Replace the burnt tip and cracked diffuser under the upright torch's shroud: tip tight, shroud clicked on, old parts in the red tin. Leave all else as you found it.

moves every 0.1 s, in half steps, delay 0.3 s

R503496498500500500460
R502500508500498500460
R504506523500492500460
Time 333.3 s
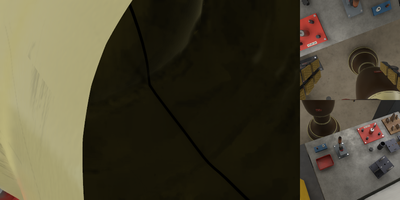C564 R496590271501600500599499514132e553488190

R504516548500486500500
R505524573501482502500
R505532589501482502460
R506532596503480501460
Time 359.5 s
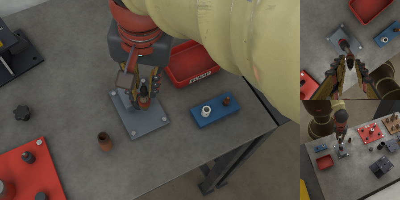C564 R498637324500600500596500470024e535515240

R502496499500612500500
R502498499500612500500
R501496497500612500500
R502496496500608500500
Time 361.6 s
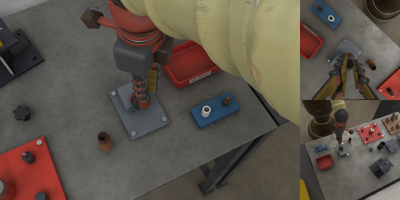C564 R498637324500600500466500406012e535515240

R502496499501388502500
R502496499500388500500
R502496499502388499500
R502496499503388501500
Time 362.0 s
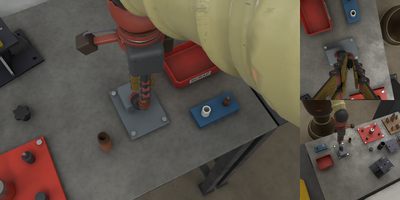C564 R498637324500600500532500405012e535515240

R502496499501388502500
R502496499501386502500
R502496499503386501500
R502496499503388501500
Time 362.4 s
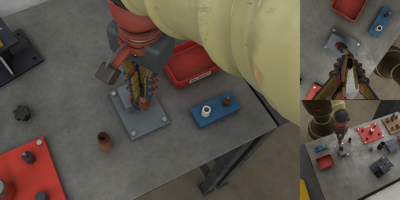C564 R498637324500600500590500457012e535515240

R502496499501388502500
R502496499500388500500
R502496499503388501500
R501496497501388502500
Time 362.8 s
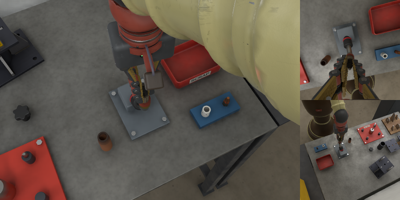C564 R498637324500600500593500536012e535515240

R501496497501388502500
R501496497502388499500
R501496497503388501500
R503496498501386502500
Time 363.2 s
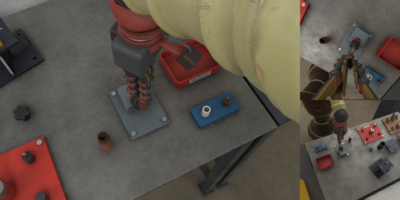C564 R498637324500600500539500592012e535515240

R503496498501386502500
R503496498502388499500
R503496498502388499500
R503496498501388502500
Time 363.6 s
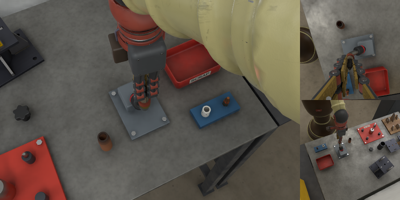C564 R498637324500600500461500592012e535515240

R503496498501388502500
R503496498502392499500
R503496498502428499500
R503496498500470500500
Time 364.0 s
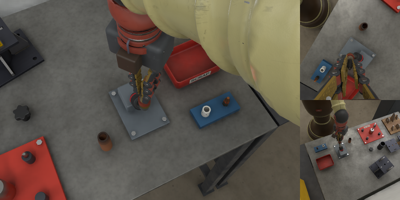C564 R498637324500600499406500535012e535515240

hold
hold
R503496498501500502514
R503496498501500502511
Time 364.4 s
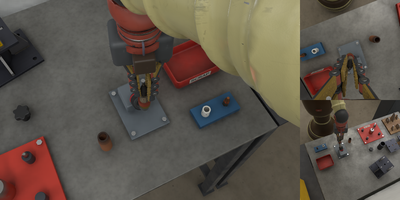C564 R498637324500600499401500484012e535515240

hold
hold
hold
hold
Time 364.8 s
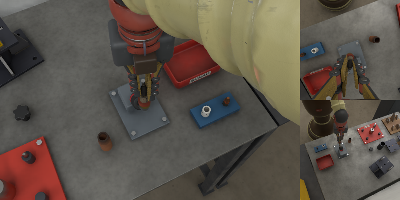C564 R498637324500600500401500483012e535515240

R501496497500506500500
R501496497500540500500
R503496498500582500500
R503496498500606500500
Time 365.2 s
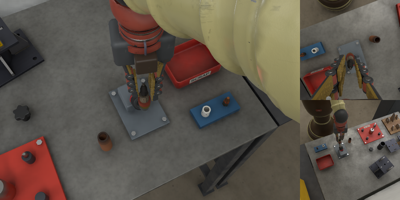C564 R498637324500600500401500484023e535515240

R503496498500612500500
R502496499498614501500
R501498497498614501500
R503498498500612500500
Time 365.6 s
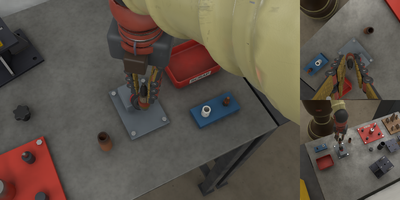C564 R498637324500600500405500531023e535515240

R503496498499612498500
R503494498498612501500
R501496497498612501500
R503498498500612500500
